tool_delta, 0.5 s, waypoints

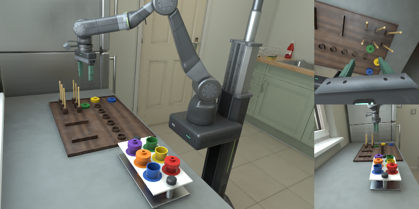R -312 341 1091, 1 100 -1, -76 1 65, 71. Base. Camera 523, 4 39 92, 100 -9 0

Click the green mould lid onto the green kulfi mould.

R497514627499500502500 B500500500
